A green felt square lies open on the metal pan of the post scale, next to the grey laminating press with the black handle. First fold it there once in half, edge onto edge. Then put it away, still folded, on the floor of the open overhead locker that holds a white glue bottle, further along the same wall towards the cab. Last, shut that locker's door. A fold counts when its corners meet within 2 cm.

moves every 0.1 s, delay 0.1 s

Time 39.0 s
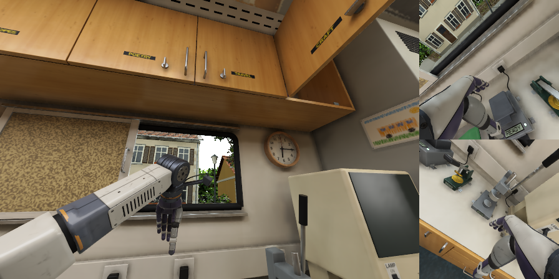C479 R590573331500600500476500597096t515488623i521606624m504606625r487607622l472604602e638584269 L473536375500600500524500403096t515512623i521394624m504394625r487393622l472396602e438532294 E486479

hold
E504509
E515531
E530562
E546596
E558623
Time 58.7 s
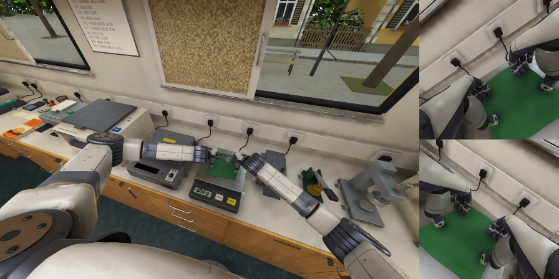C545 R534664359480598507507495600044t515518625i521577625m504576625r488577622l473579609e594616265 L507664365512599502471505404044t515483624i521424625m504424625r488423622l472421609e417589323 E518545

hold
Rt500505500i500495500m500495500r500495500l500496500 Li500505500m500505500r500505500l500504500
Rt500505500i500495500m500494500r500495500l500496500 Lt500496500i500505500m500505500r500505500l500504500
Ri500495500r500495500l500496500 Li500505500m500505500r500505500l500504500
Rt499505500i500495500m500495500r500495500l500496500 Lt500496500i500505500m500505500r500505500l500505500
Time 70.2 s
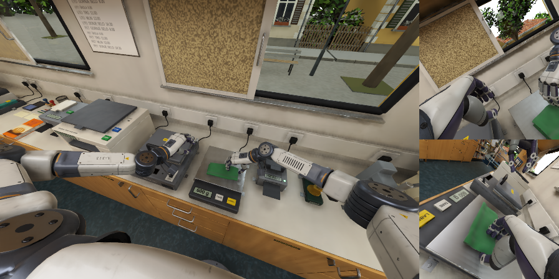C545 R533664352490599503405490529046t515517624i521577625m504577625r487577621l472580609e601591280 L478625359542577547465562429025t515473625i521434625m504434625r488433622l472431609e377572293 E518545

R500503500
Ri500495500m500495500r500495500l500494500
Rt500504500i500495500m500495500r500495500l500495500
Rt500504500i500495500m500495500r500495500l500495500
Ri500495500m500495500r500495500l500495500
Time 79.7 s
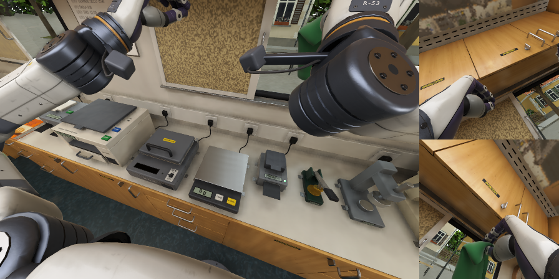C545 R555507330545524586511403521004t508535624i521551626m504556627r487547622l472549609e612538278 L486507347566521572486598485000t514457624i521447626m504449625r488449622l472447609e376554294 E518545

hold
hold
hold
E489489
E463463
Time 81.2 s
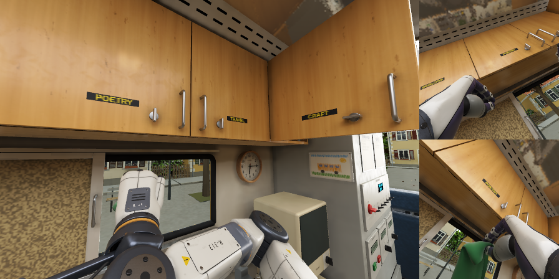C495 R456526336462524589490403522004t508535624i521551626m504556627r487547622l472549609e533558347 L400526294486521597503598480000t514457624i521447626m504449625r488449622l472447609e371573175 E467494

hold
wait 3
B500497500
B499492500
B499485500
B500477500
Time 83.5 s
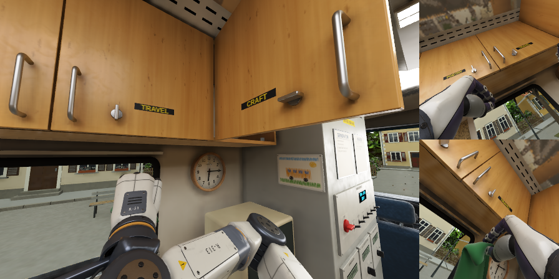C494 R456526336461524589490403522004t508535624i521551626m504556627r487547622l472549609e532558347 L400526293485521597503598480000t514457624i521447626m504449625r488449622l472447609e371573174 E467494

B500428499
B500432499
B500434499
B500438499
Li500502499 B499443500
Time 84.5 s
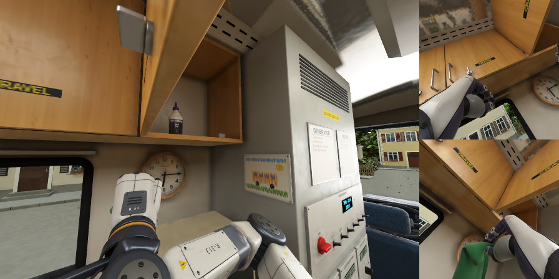C494 R456527336461524589490403522004t508535624i521551626m504556627r487547622l472549609e532558347 L400527293485521597503598480000t515456624i521446625m504449625r488449622l472447609e371573174 E467494

Li500503499 B500477500
B500484500
B500491500
Lt501496499
hold
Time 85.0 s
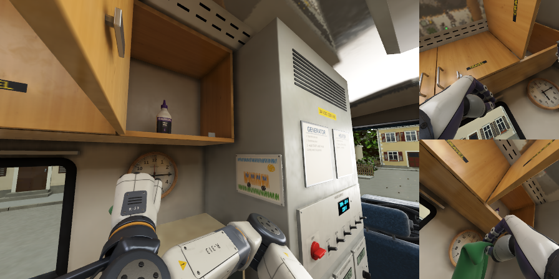C494 R456527336461524589490403522004t508535624i521551626m504556627r487547622l472549609e532558347 L400526293485521597503598480000t515456624i522446625m504449625r488449622l472447609e371573174 E467494

hold
hold
hold
hold
hold
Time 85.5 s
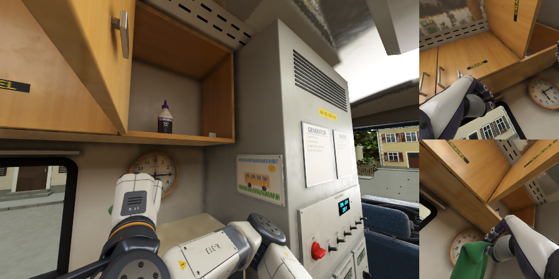C494 R456527336461524589490403522004t508535624i521551626m504556627r487547622l472549609e532558348 L400527293485521597503598480000t515456624i522446625m504449625r488449622l472447609e372573174 E467494

hold
hold
hold
hold
hold
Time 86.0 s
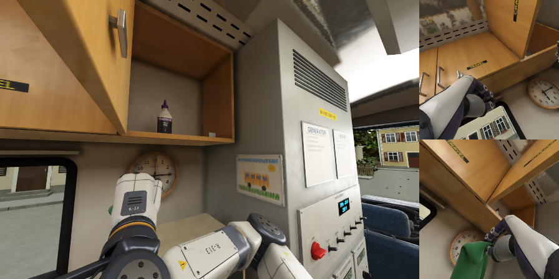C494 R456527336461524589490403522004t508535624i521551626m504556627r487547622l472549609e532558347 L400527293485521597503598480000t515456624i522446625m504449625r488449622l472447609e372573174 E467494

hold
hold
hold
hold
hold
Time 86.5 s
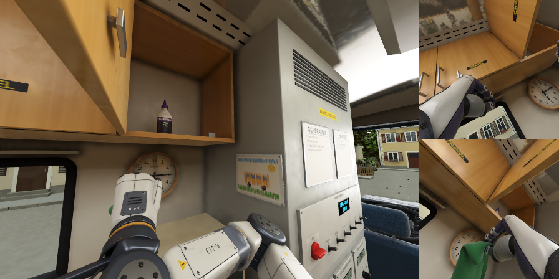C494 R456527336461524589490403522004t508535624i521551626m504556627r487547622l472549609e532558347 L400527293485521597503598480000t515456624i522446625m504449625r488449622l472447609e372573174 E467494

R507488505
R514475510501499500500
R522463515501498501500
R526457517501498501500e533489499
R527453519501498501500e535488498
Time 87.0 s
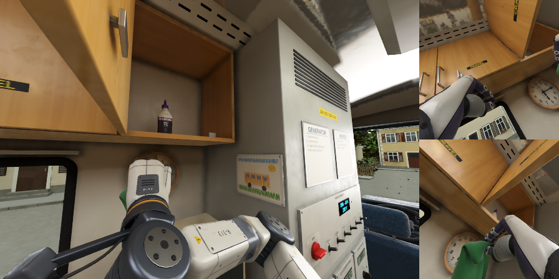C494 R460518340460524589490403521004t508535624i521551626m504556627r487547622l472549609e539556348 L400527293485521597503598480000t515456624i522446625m504449625r488449622l472447609e372573174 E467494

R527452519501498501500e532490497
R526453518501497501500e528492496
R526453518e525491495
R526453519501498501500e522490494
R527453520502498501500
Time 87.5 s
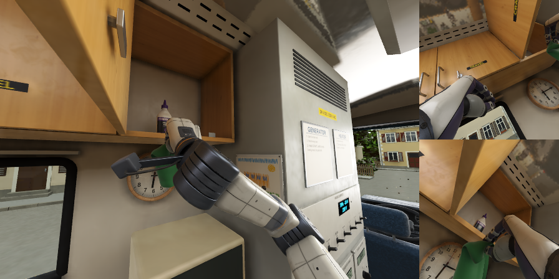C494 R475491351457522587490403520004t508535624i521551626m504556627r487547622l472549609e556549345 L400526293485521597503598480000t515456624i522446625m504449625r488449622l472447609e372573174 E467494

R527453520502498501500
R527453520502498501500
R526453521502498501500
R525454521503498502500e508487493
R525455521503498502500
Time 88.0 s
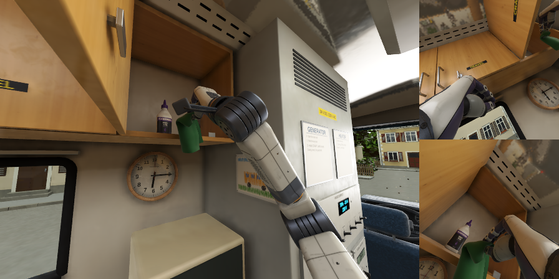C494 R489466361453520586491402517004t508535624i521551626m504556627r487547622l472549609e561543342 L400526293485521597503598480000t515456624i522446625m504449625r488449622l472447609e372573174 E467494

R526454522503498502500
R523455525503498502500
R518459529503498502500
R504471538
R489483547
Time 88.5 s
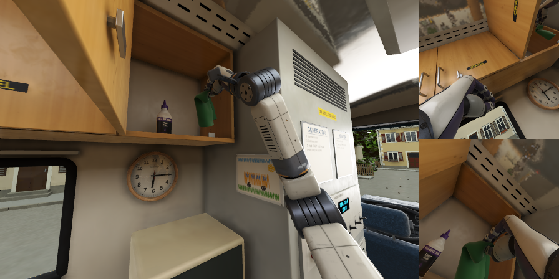C494 R499445373450515585493401513004t509535624i521551626m504556627r487547622l472549609e560537339 L400527293485520597503598480000t515456624i522446625m504449625r488449622l472447609e371573174 E467494

R476496552e478495500
R470504551
R468507551
R469507549
R471508547
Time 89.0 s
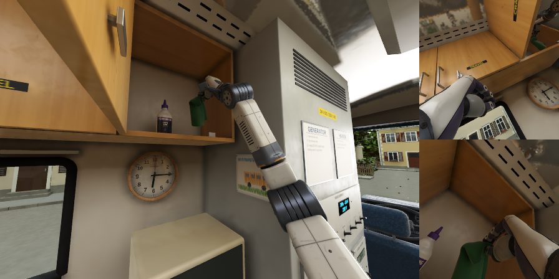C494 R488442400449515585493401513004t509535624i521551626m504556627r487547622l472549609e545532338 L400526293485521597503598480000t515456624i522446625m504449625r488449622l472447609e372573174 E467494

R473509544
R475512540
R478514536
R482518529500500500500
R488520522499500499500
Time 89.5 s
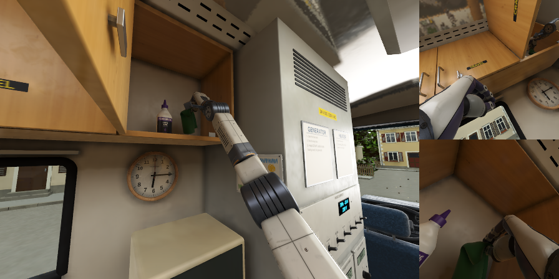C494 R476447420449514585493401512004t509535624i521551626m504556627r487547622l472549609e532528334 L400526293485521597503598480000t515456624i522446625m504449625r488449622l472447609e372573174 E467494

R497521509497500498500
R504521495495500497500e526523521
R510520486492500496500e533521519
R512518483490500495500
R510516484488500493500
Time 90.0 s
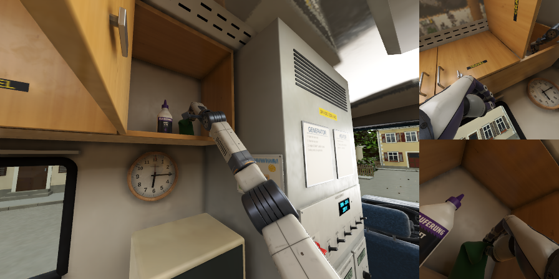C494 R474458422450522584489403519004t509535624i521551626m504556627r487547622l472549609e536535339 L400527293485521597503598480000t515456624i522446625m504449625r488449622l472447609e372573174 E467494

R506515486486499491500
R504516487484499491500
R505517487484500491500
R507517488485500491500
R509515487487500491500
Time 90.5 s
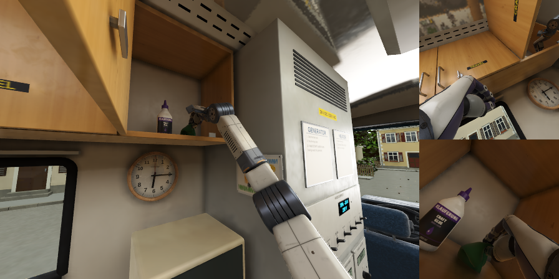C494 R478468415455549575475413542004t509534624i521550626m504555626r487547622l472549609e542534339 L400527293485521597503598480000t515456624i522446625m504449625r488449622l472447609e372573174 E467494

R508513487488500493500
R508511487489500493500
R506510488490500494500
R505510489491500495500
R505509490491500495500
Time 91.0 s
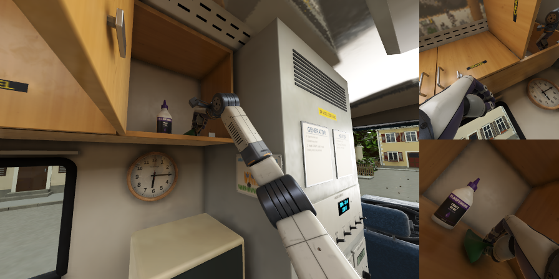C494 R483475408463568563465427559004t509534625i521550626m504555626r487547622l472549609e543530337 L400527293485521597503598480000t515456624i522446625m504449625r488449622l472447609e372573174 E467494

R506507491492500496500
R504504494495500497500
hold
hold
hold
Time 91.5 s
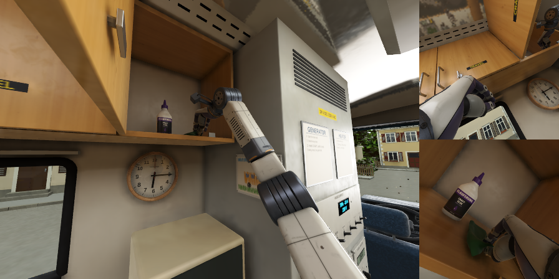C494 R485479404467577555461436566004t509533625i521550625m504554626r487547622l472549609e543528335 L400527293485521597503598480000t515456624i522446625m504449625r488449622l472447609e371573174 E467494

hold
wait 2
Rt507517495i499493497m500495498r500502500l500501500
Rt507507498i500505501m500502499r500508500l499508501
Rt506497499i500513500m500510499r500519502l499515501
Rt506494500i500514500m500512500r500518500l500516500
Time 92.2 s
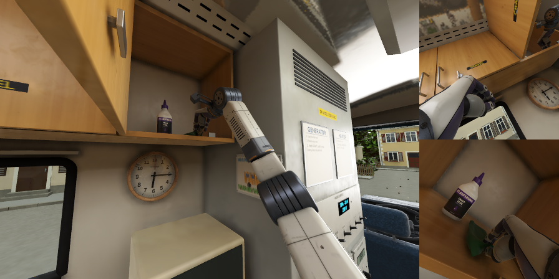C494 R485479404467577555461436566006t509533625i521552626m504556626r487552622l472554610e543528335 L400527293485521597503598480000t515456624i522446625m504449625r488449622l472447609e372573174 E467494

Rt505492500i500515498m500511500
Rm500505500l501507499
Rt501498500i500504500m500501500
hold
R501499498t499500500 L504496499501502500500
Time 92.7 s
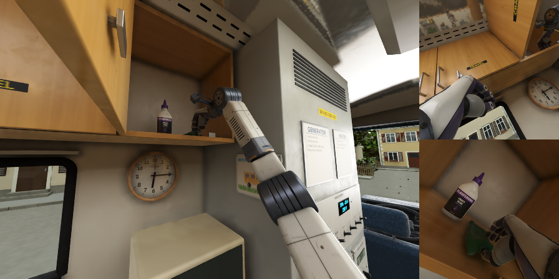C494 R485479404467577555461436566027t516526624i521568625m504568626r487568622l472570609e543528335 L400527293485521597503598480000t515456624i522446625m504449625r488449622l472447609e372573174 E467494

R503496495 L510490499502506500500
R505493492 L518482498503511499500
R506492490 L525476496504515499500
R506491490 L529472496504518499500
R506489492501500501500 L529471496505518499500
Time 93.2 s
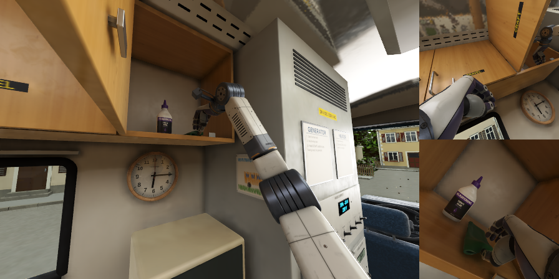C494 R487476401467577555461436566027t515526624i521568625m504568626r487568622l472570609e544527334 L409518292502516599501599484000t515456624i522446625m504449625r488449622l472447609e371573176 E467494

R505484491503500502500 L530470497505518499500
R506478489504500502500 L530471497505518499500
R509475483505500503500 L529471497505518499500
R514474477506500503500e513493494 L529471497505518498500
R516479474505500503500e516496496 L529471497505518498500
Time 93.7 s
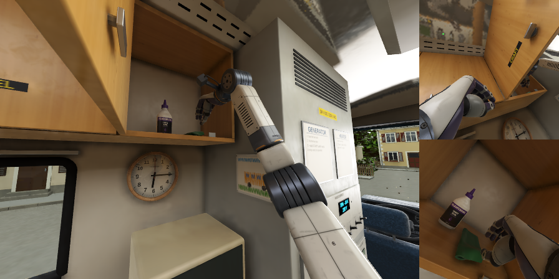C494 R491466394464572560463430562027t515526624i521568625m504568626r487568622l472570609e545523331 L425503291534508594499600492000t515456624i522446625m504449625r488449622l472447609e368569187 E467494

R516482475504500503500 L530471499505518499500
R511489482503500502500 L527471502505516499500
R506495492 L523473504503512499500
L520475505502507499500
L519474506
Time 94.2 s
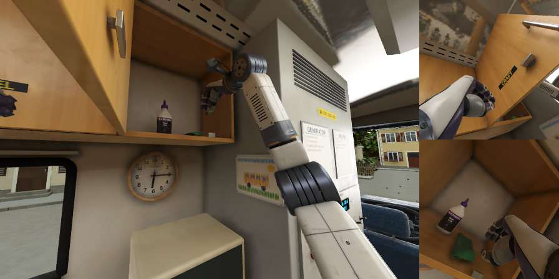C494 R496459386462567564466426558027t515526624i521568625m504568626r487568622l472570609e551522330 L441487291558500581500600500000t515456624i522446625m504449625r488449622l472447609e368562206 E467494

L519473507
L519472507
L518474508e510471512
L516476508e510473510
L511482506e508481509
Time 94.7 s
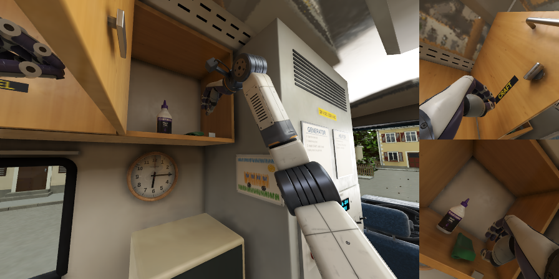C494 R496459386462567564466426558027t515526624i521568625m504568626r487568622l472570609e551521330 L450474295559500581500600500000t515456624i522446625m504449625r488449622l472447609e371550213 E467494

L504491503
hold
hold
hold
hold
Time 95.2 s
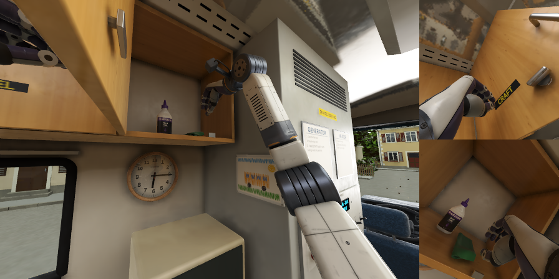C494 R496459386462567564466426558027t515526624i521568625m504568626r487568622l472570609e551522330 L452471296559500581500600500000t515456624i522446625m504449625r488449622l472447609e373545215 E467494

hold
R500501507504500503500
R500501513509500505500
R501503521513500507500
R501503524515500509500
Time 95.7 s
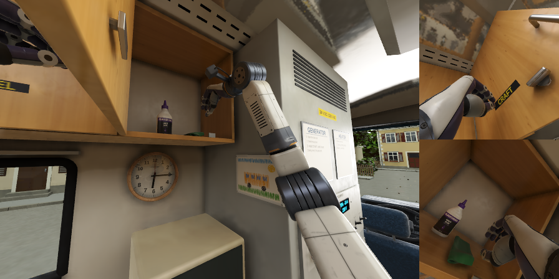C494 R496459389459560569469420551027t515526624i521568625m504568626r487568622l472570609e553525333 L452471296559500581500600500000t515456624i522446625m504449625r488449622l472447609e373546216 E467494

R501504527516499510500
R501503526517499510500
R501503526517500510500 L500500500
R500503524516500510500
R500503521514499509500
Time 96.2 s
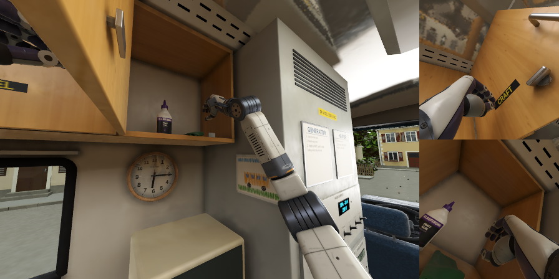C494 R496459404450526583486404523027t515526624i521568625m504568626r487568622l472570609e558543343 L452471296559500581500600500000t515456624i522446625m504449625r488449622l472447609e373546216 E467494

R500503517511499507500e504517506
R500502510507500504500
hold
hold
hold
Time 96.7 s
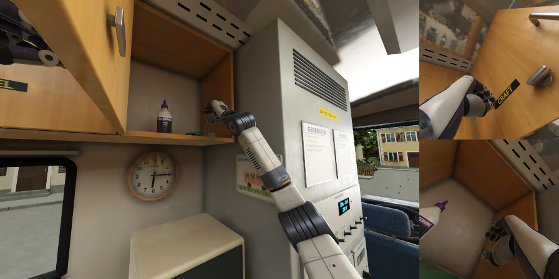C494 R496460409448514585493401512027t515526624i521568625m504568626r487568622l472570609e559548344 L452471296559500581500600500000t515456624i522446625m504449625r488449622l472447609e373545215 E467494

hold
hold
R500500501
R500500501
hold
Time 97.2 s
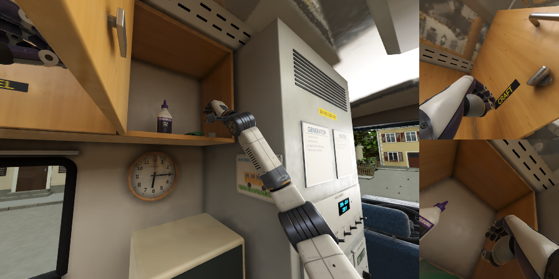C494 R496459409449514585493401512027t515526624i521568625m504568626r487568622l472570609e560548344 L452471296559500581500600500000t515456624i522446625m504449625r488449622l472447609e373545215 E467494

R499500500
hold
hold
hold
R496501500496501498500
R491503500492502496500
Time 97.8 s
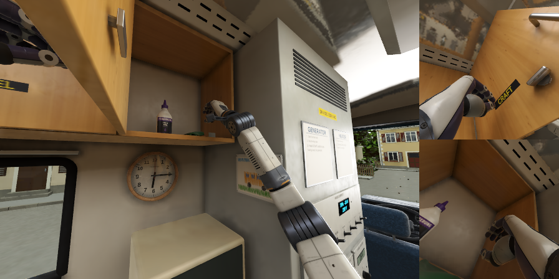C494 R495460409449516585492401514027t515526624i521568625m504568626r487568622l472570609e559547344 L452471296559500581500600500000t515456624i522446625m504449625r488449622l472447609e373545215 E467494

R485504499487503493500
R481505499485503492500
R479505498484504491500
R479506499483504491500
R481506500483504491500
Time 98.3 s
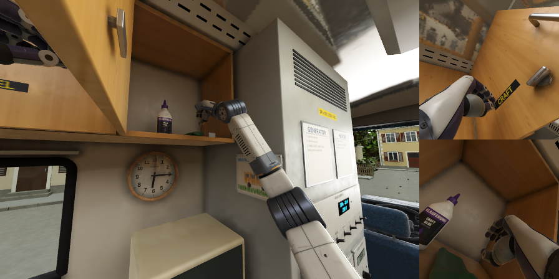C494 R487463409457541580481409537027t515526624i521568625m504568626r487568622l472570609e551538341 L452471296559500581500600500000t515456624i522446625m504449625r488449622l472447609e373545216 E467494

R483506500483504492500
R485506500485504492500
R486507500486503492500
R487511501487503493500
R488515502488503495500
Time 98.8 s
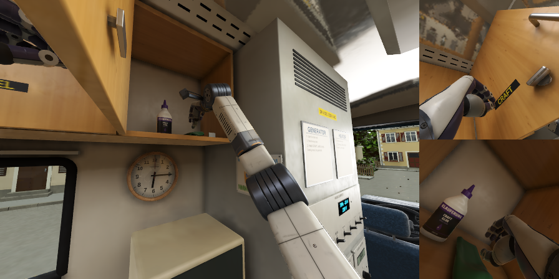C494 R480468408470568567472427562027t515526624i521568625m504568626r487568622l472570609e536523331 L452471296559500581500600500000t515456624i522446625m504449625r488449622l472447609e373545216 E467494

R491516503489503496500
R494514503491502496500
R497512502
R499511501498501499500
R501513503
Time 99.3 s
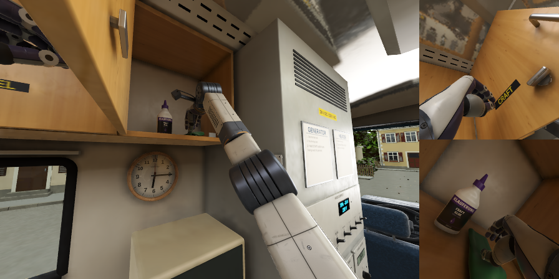C494 R476475409476579557470438573027t515526624i521568625m504568626r487568622l472570609e525516322 L452471296559500581500600500000t515456624i522446625m504449625r488449622l472447609e374545216 E467494

R501512503
R500508502
R500505501
hold
Rt499494502
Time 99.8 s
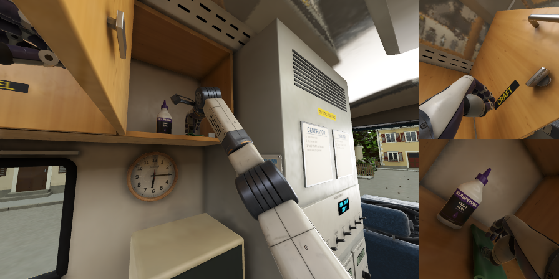C494 R476479409477579557470438573022t515531623i521568625m504568626r487568622l472570609e529522329 L452471296559500581500600500000t515456624i522446625m504449625r488449622l472447609e373545216 E467494

Rt500493502
R500498502501499500500t500492502
R501490501504499501500t500491502
R502484499506499503500t500491501
R505483496507498504500
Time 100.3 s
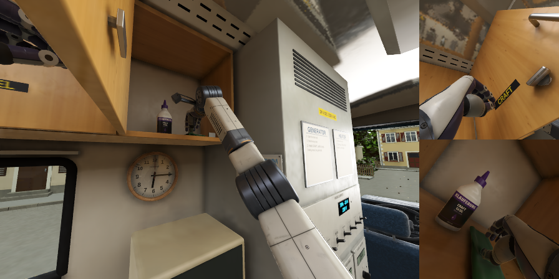C494 R477475409475576560471435570029t515523625i521568625m504568626r487568622l472570609e530521328 L452471296559500581500600500000t515456624i522446625m504449625r488449622l472447609e373545215 E467494

R510485494510498505500t500501500
R514488493514497507500t500504499e535522523
R517490494516497508500e539527524
R518492494516496508500
R518491493516496508500t500501500
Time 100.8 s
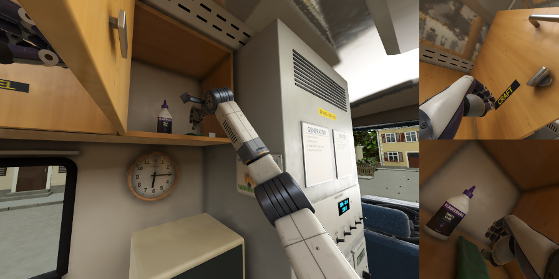C494 R482469406465559573476419553027t515526624i521568625m504568626r487568622l472570609e542529336 L452471296559500581500600500000t515456624i522446625m504449625r488449622l472447609e373546216 E467494

R517491492517496508500
R516490491517497509500
R516491492516497509500
R516491493515497508500
R514493495513497506500
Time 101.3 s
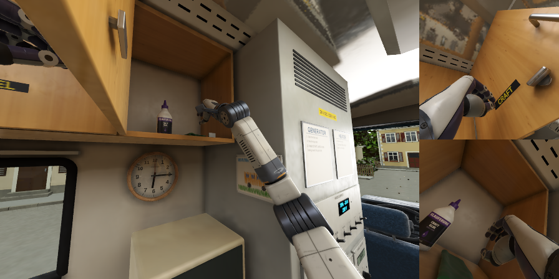C494 R491462402453526584488403523026t515526624i521568625m504568626r487568622l472570609e558545343 L452471296559500581500600500000t515456624i522446625m504449625r488449622l472447609e373546216 E467494

R509496497509498504500
hold
hold
hold
hold
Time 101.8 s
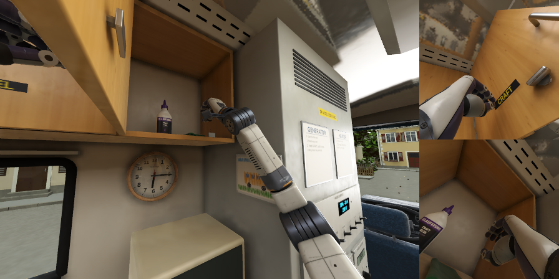C494 R493461401450517585491402515026t515526624i521568625m504568626r487568622l472570609e560548344 L452471296559500581500600500000t515456624i522446625m504449625r488449622l472447609e373546215 E467494

R503504488499500500500
R507508474498500499500e516501497
R511510461497501498500e520502496
R511512454496501498500e520501495
R508517452496501498500e518503496
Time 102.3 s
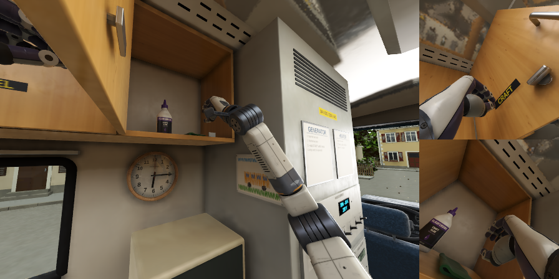C494 R496464390452521585490402518026t515526624i521568625m504568626r487568622l472570609e565549343 L452471296559500581500600500000t515456624i522446625m504449625r488449622l472447609e373546215 E467494

R504525455496501497500
R496535464497501498500
R489544473498502499500 L501500502
R484551479498503499500 L506500505
R482553483e505517502 L512500508
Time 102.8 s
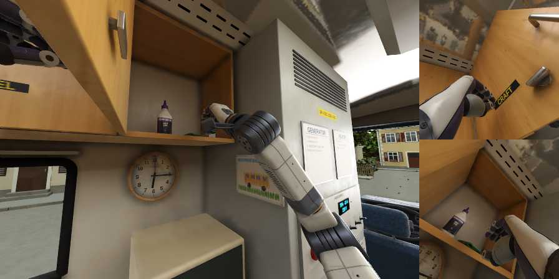C494 R496481370455525585488403523026t515526624i521568625m504568626r487568622l472570609e573554343 L452471296559500581500600500000t515456624i522446625m504449625r488449622l472447609e373545216 E467494

R482554484499502499500e505517502 L516500509
R482554484499503499500e501515503 L519500510500499500500
R482553484499503499500 L523500512500496500500
R481552484499502499500 L527501514500492500500
R485545487499502500500 L531501518500490500500i499503499
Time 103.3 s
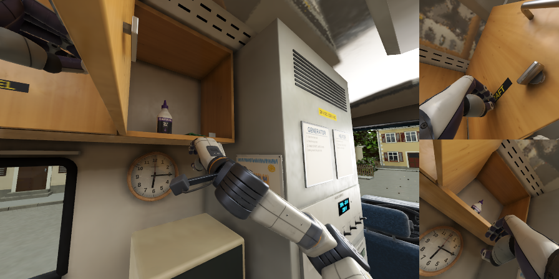C494 R486509361459527587488404524026t515526624i521568625m504568626r487568622l472570609e575563345 L461471301556500583500600500000t515456624i522447625m504449625r488449622l472447609e376543225 E467494

R490534491 L532500521500490500500
R495520495 L532500523500490500500
L529500524500490500500e524481525
L526500524500490500500
R500499499 L523500525500490500500
